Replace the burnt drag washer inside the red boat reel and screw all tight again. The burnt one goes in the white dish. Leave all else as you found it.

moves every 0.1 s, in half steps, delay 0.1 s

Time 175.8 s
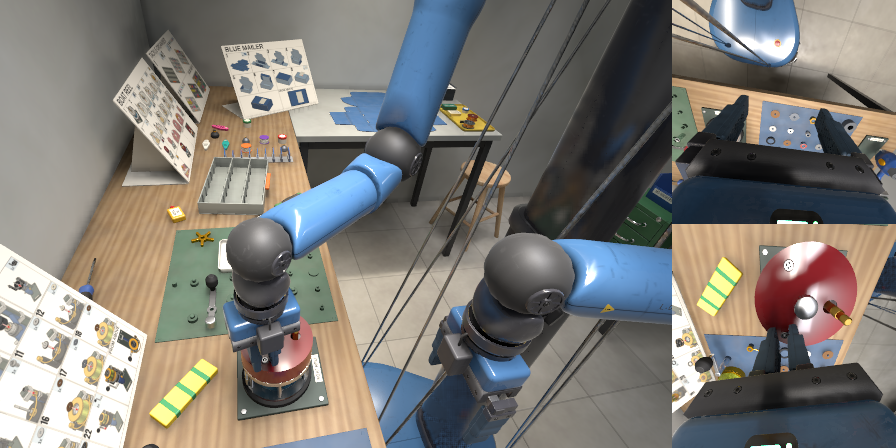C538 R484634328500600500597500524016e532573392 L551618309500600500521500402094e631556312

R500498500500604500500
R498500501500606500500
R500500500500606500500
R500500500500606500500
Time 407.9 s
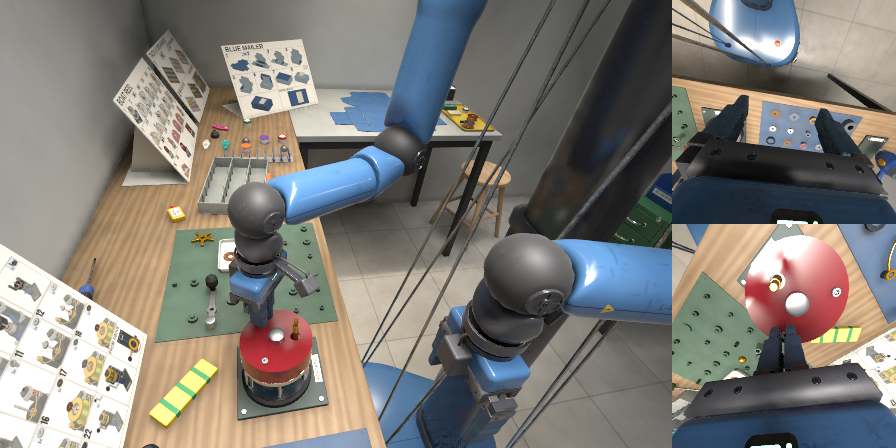C538 R480634348500600500455500410010e537577404 L551618309500600500521500402094e631556312

R501500502499606498500
R501500502500606500500
R501500502500606500500
R501500502500606500500
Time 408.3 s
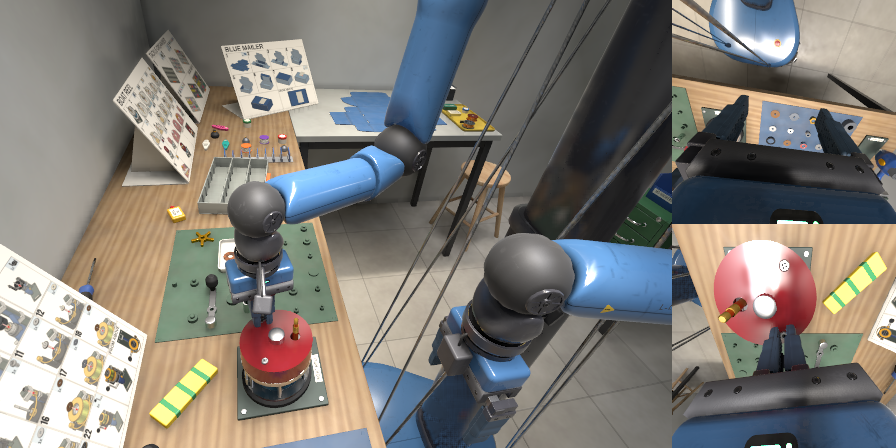C538 R480634348500600500404500470010e537577404 L551618309500600500521500402094e631556312

R501500502500606500500
R501500502500590500500
R500500500500562500500
R500500500500534500500
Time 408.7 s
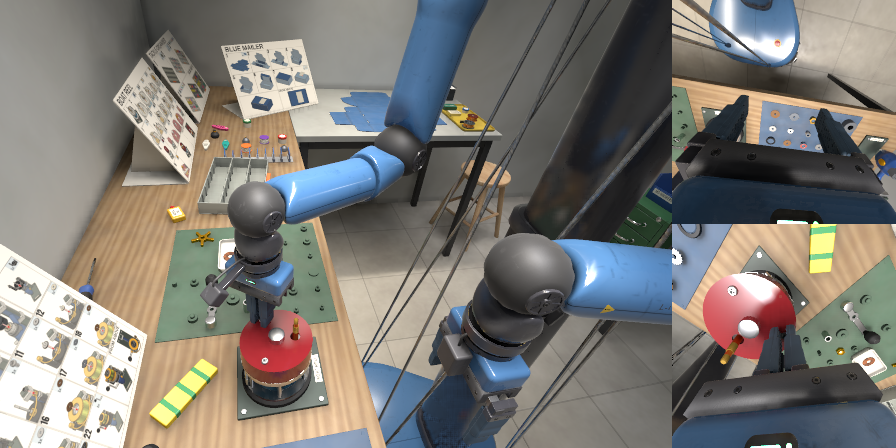C538 R480634348500600500413500549010e537577404 L551618309500600500521500402094e631556312

R501500502500514500500
hold
hold
R501500502500498500515
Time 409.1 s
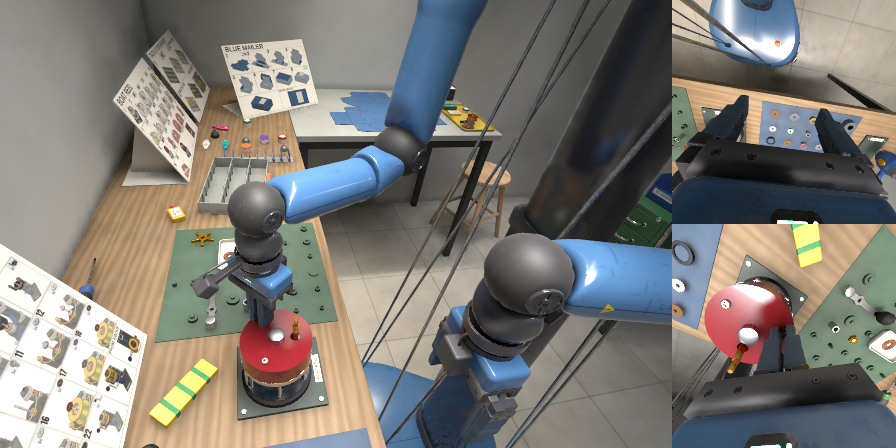C538 R480634348500600500419500558010e537577404 L551618309500600500521500402094e631556312

R501500502500498500507
hold
hold
hold
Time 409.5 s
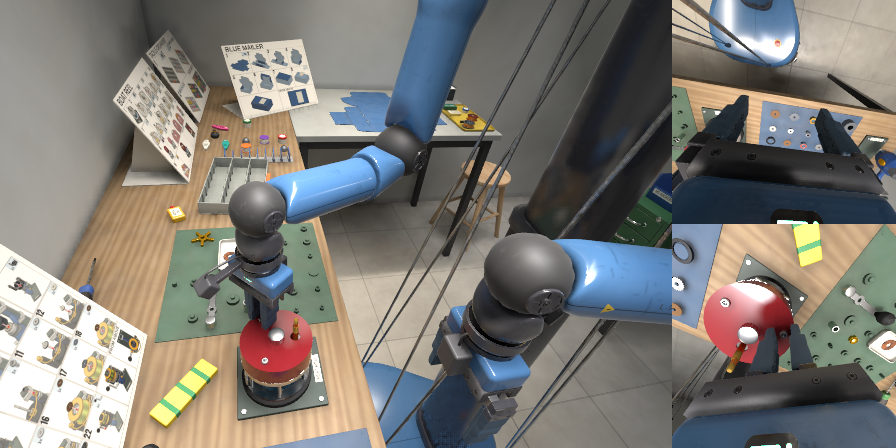C538 R481634348500600500418500558017e537577404 L551618309500600500521500402094e631556312

hold
R499500498500498500500
R499500498500486500500
R500498500500466500500
R500498500500434500500
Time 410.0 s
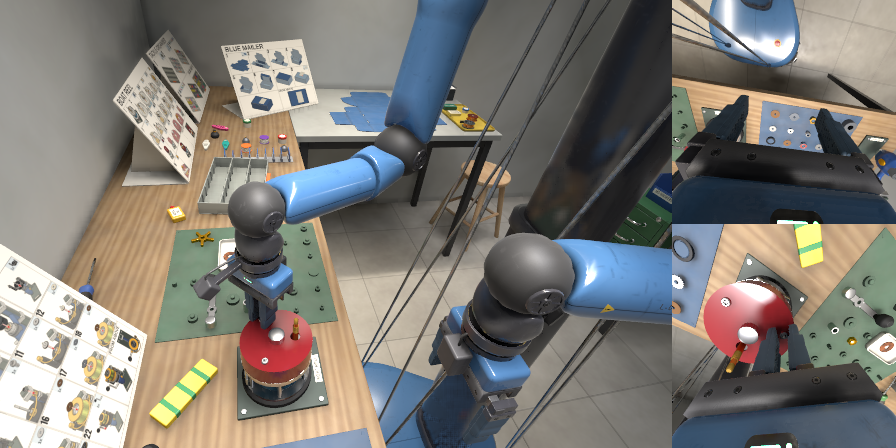C538 R480634348500600500416500554017e537577404 L551618309500600500521500402094e631556312

R500500500500408500500
R500500500500398500500
R500500500500396500500
R500500500500394500500
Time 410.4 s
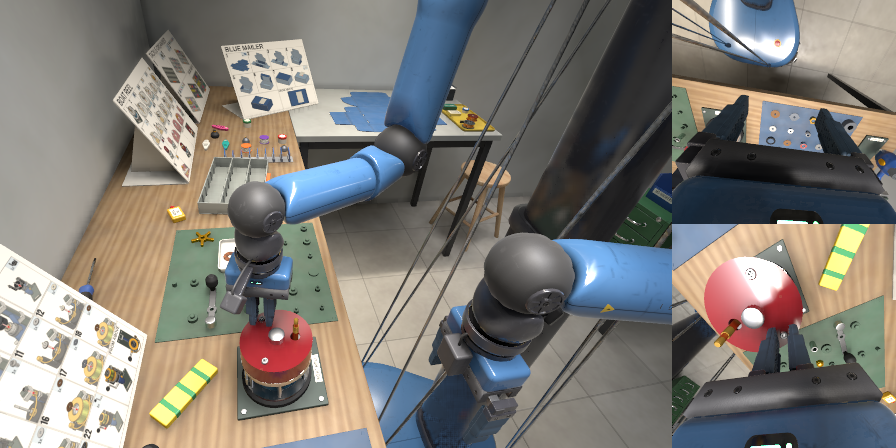C538 R480634348500600500401500484017e537577404 L551618309500600500521500402094e631556312

R500500500500394500500
R500500500500394500500
R500500500500394500500
R500500500500394500500
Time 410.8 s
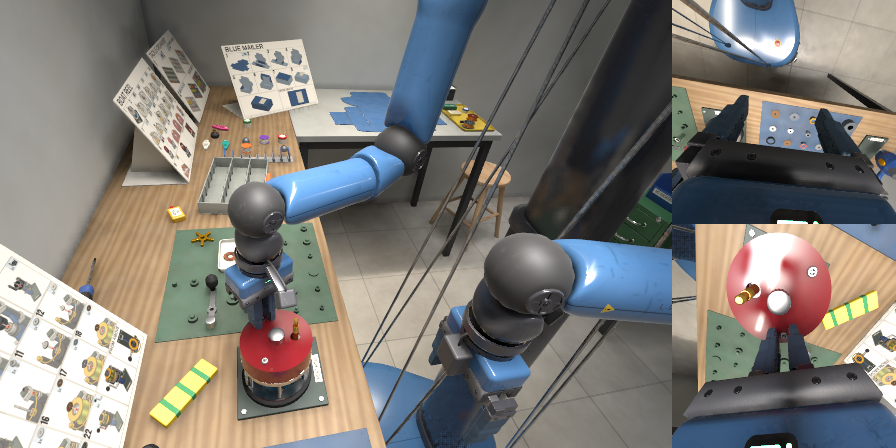C538 R480634348500600500443500418017e537577404 L551618309500600500521500402094e631556312

R500498500500394500500
R501498502500394500500
R501500502500394500500
R500500500500394500500
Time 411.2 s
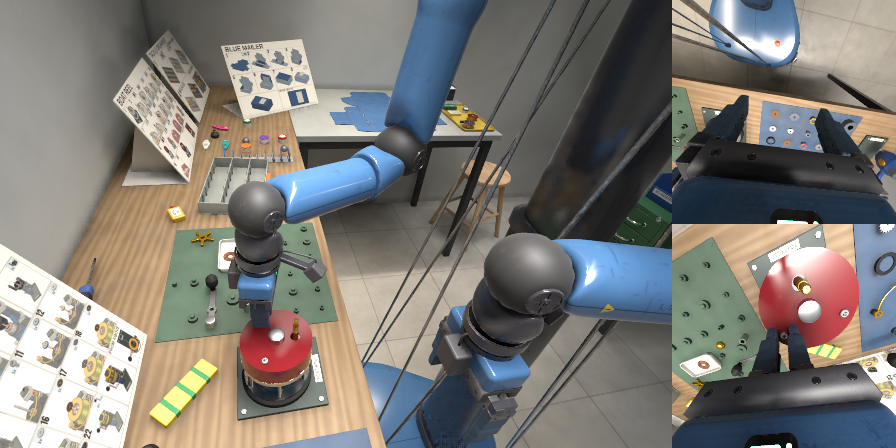C538 R480634348500600500510500401017e537577404 L551618309500600500521500402094e631556312

R500500500501394502500
R500500500501396502500
R500500500500394500500
R500500500502394499500
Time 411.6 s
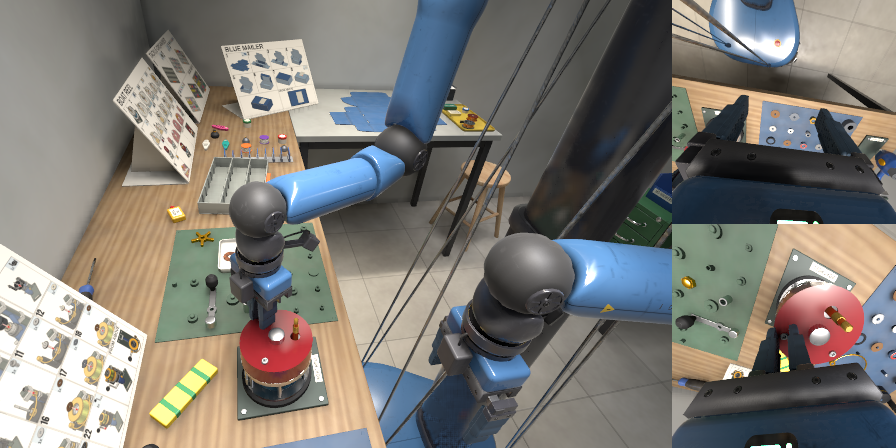C538 R481634348500600500579500439017e537577404 L551618309500600500521500402094e631556312

R500498500502394499500
R500498500500394500500
R500500500500394500500
R500500500500396500500
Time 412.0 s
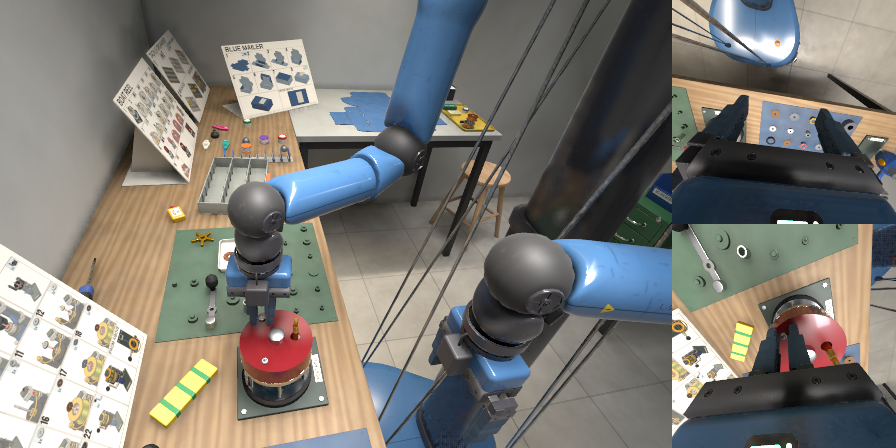C538 R480634348500600500597500525017e537577404 L551618309500600500521500402094e631556312

R500500500500394500500
R500500500500394500500
R500500500500394500500
R500498500500394500500
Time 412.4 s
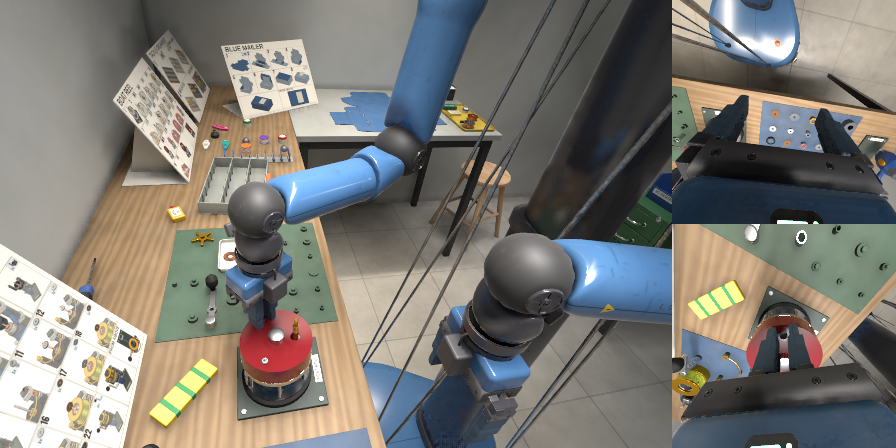C538 R481634348500600500558500582017e537577404 L551618309500600500521500402094e631556312

R500498500500394500500
R500500500500396500500
R500500500500400500500
R500500500500422500500
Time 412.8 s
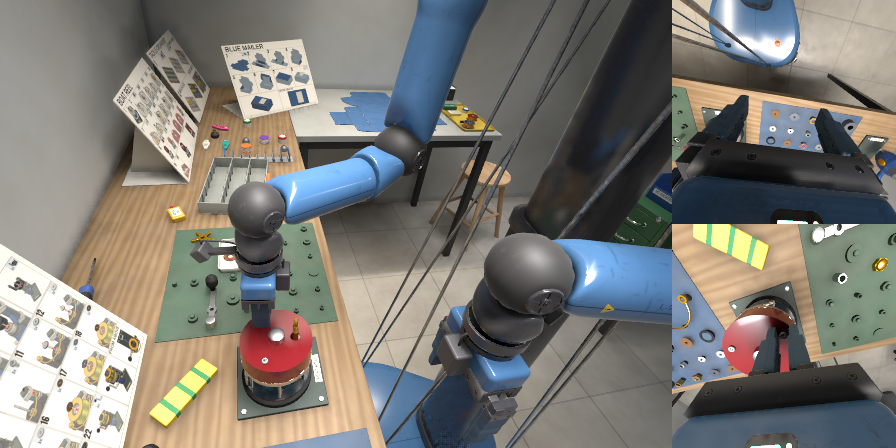C538 R480634348500600500481500598017e537577404 L551618309500600500521500402094e631556312

R500500500500452500500
R500500500500478500500
hold
hold
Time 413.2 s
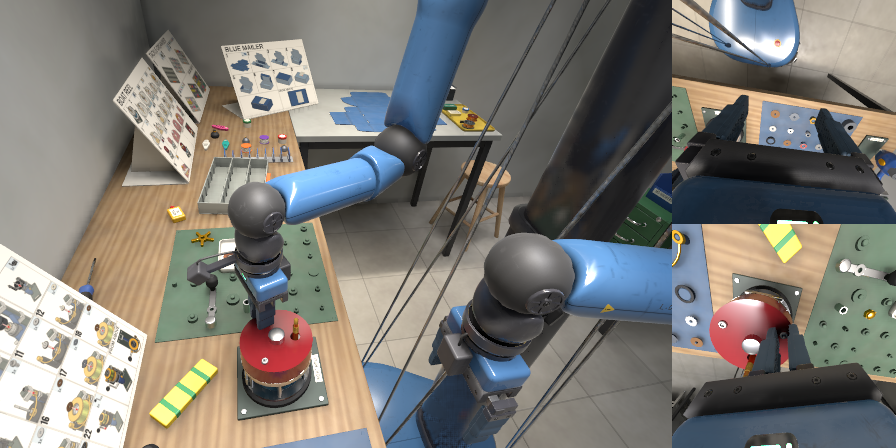C538 R480634348500600500443500582017e537577404 L551618309500600500521500402094e631556312

R500500500500500500484
hold
hold
hold
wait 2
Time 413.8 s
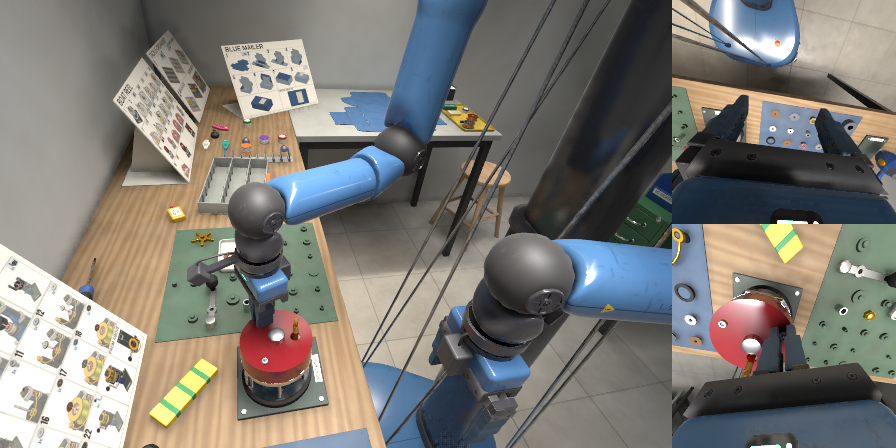C538 R480634348500600500443500582010e537577404 L551618309500600500521500402094e631556312

R500498500500502500500
R500498500500516500500
R500498500500534500500
R500498500500564500500
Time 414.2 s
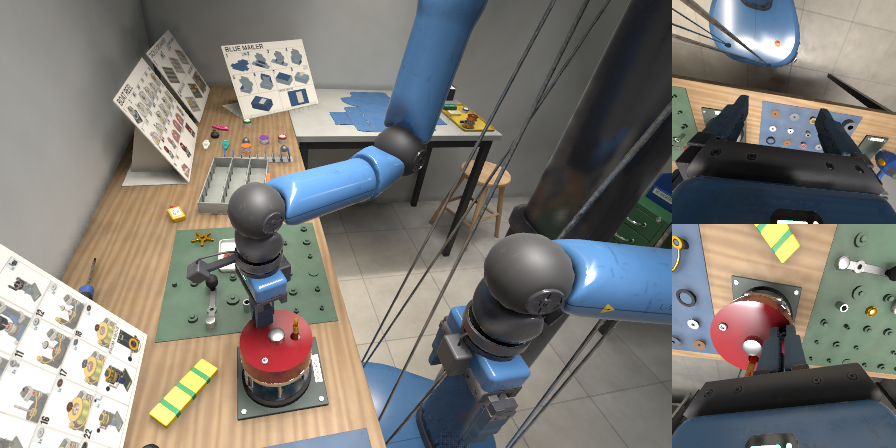C538 R480634348500600500451500587010e537577404 L551618309500600500521500402094e631556312

R500498500500592500500
R500498500498604501500
R498498501498606501500
R498498501500606500500
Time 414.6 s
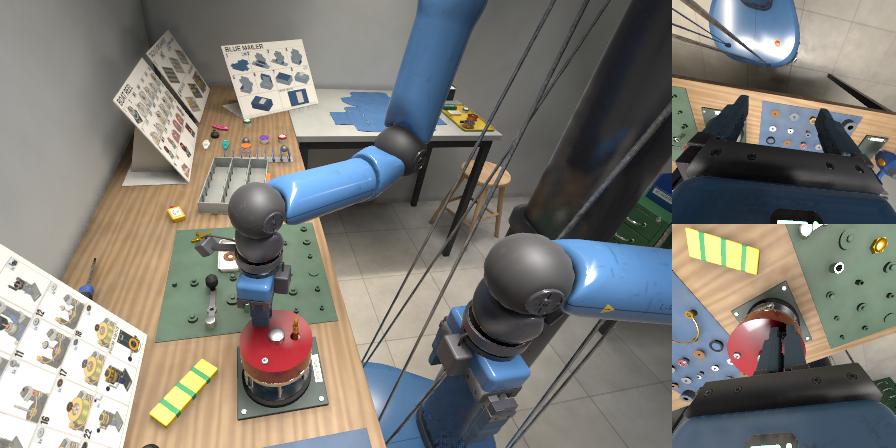C538 R480634348500600500517500599010e537577404 L551618309500600500521500402094e631556312

R498498501500606500500
R498498501500606500500
R500498503500606500500
R500498503500606500500
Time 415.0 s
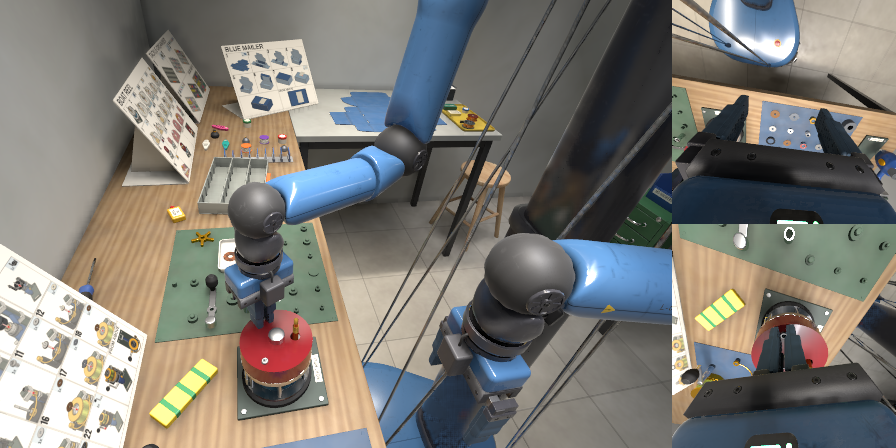C538 R480634347500600500588500547010e537577404 L551618309500600500521500402094e631556312

R500498503500606500500
R500498503500606500500
R501498502500606500500
R501498502500606500500
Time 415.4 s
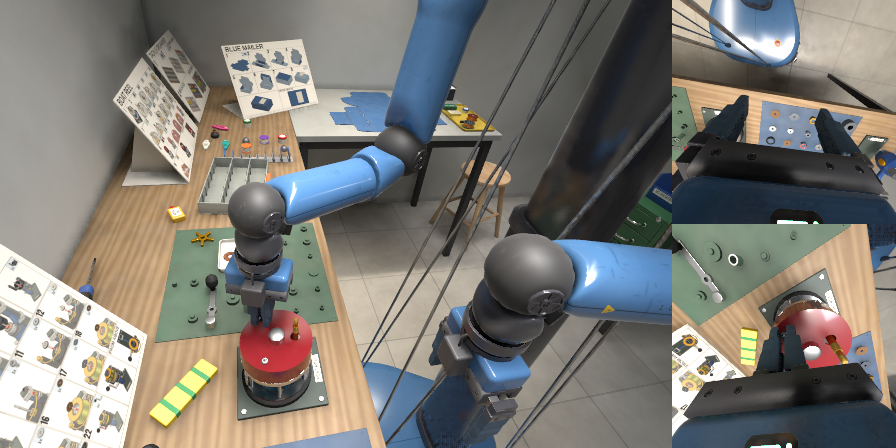C538 R480634347500600500595500469010e537577404 L551618309500600500521500402094e631556312

R501498502500604500500
R501498502500606500500
R501498502500606500500
R501498502500606500500
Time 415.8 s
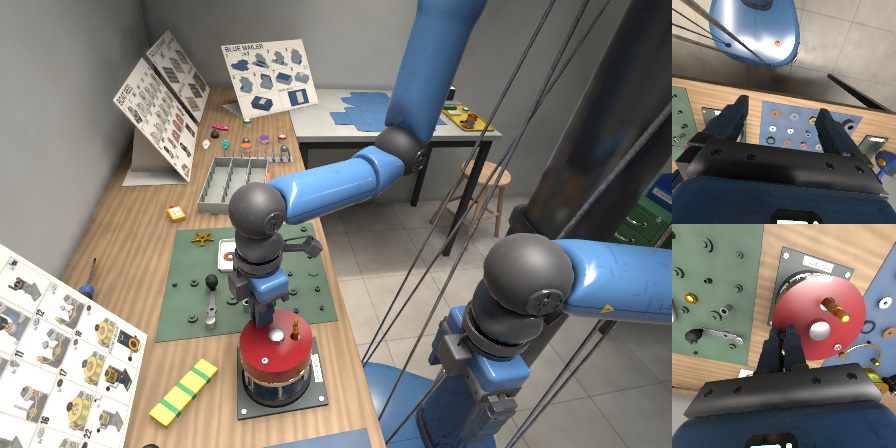C538 R480634347500600500552500414010e537577404 L551618309500600500521500402094e631556312

R501498502500606500500
R501498502500606500500
R501498502499606498500
R501498502499606498500
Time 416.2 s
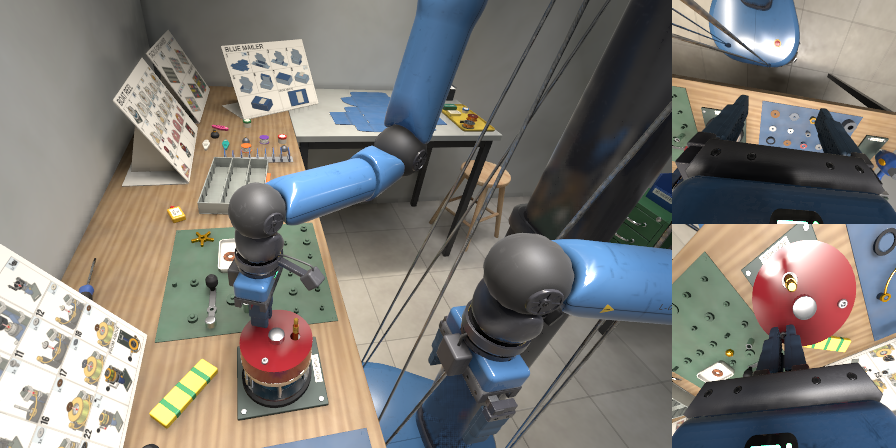C538 R480634348500600500464500407010e537577404 L551618309500600500521500402094e631556312

R501498502500606500500
R501498502500606500500
R501498502500604500500
R500498500500606500500
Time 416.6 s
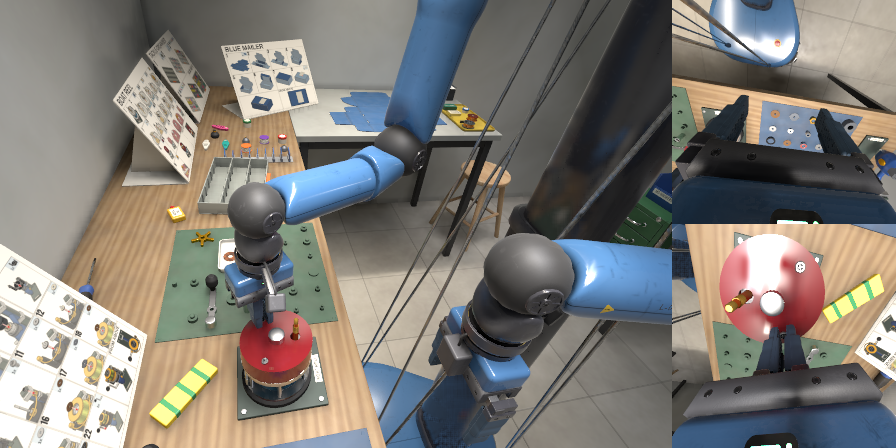C538 R480634348500600500408500461010e537577404 L551618309500600500521500402094e631556312

R500498500500606500500
R500498500500606500500
R500498500500600500500
R500498500500576500500
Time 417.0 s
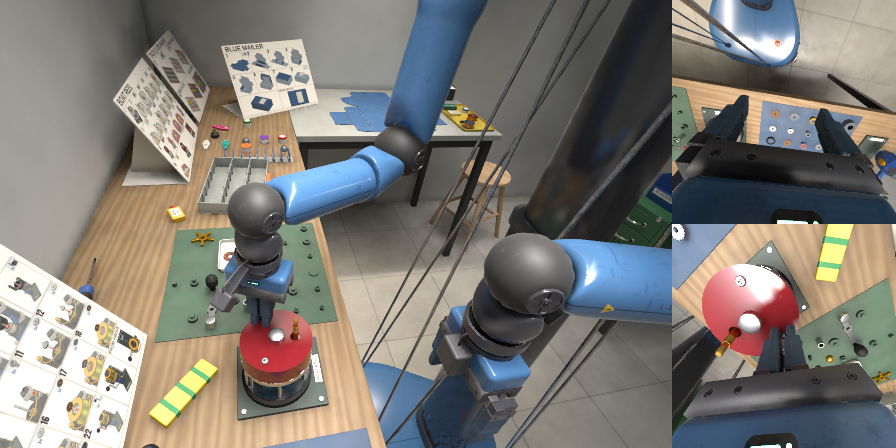C538 R480634348500600500408500538010e537577404 L551618309500600500521500402094e631556312

R500498500500548500500
R500498500500524500500
hold
hold
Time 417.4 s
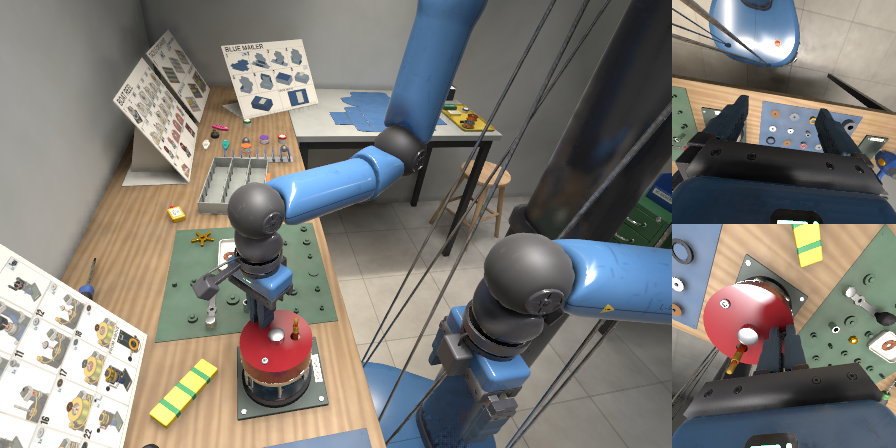C538 R480634348500600500418500558010e537577404 L551618309500600500521500402094e631556312

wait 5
R500496500500500500515
R500496500500500500507
hold
hold
R501500502
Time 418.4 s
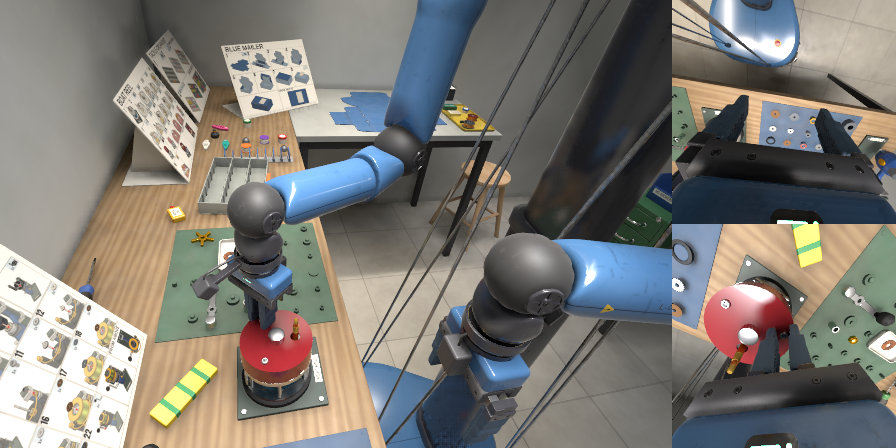C538 R480634348500600500418500558025e537577404 L551618309500600500521500402094e631556312

hold
R500500500500492500500
R500500500500478500500
R500500500500452500500
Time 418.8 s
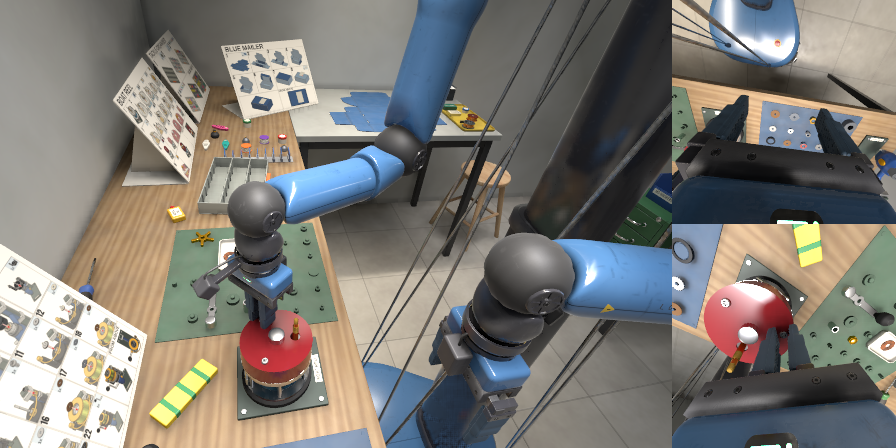C538 R480634348500600500417500556017e537577404 L551618309500600500521500402094e631556312

R500500500500420500500
R500500500500400500500
R500500500500394500500
R500500500500396500500
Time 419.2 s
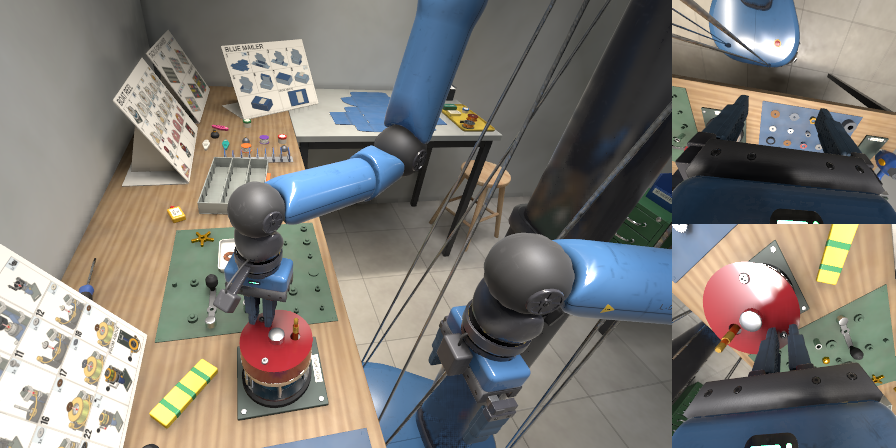C538 R480634348500600500400500505017e537577404 L551618309500600500521500402094e631556312

R500500500500396500500
R500500500500394500500
R501498502500394500500
R501498502500396500500
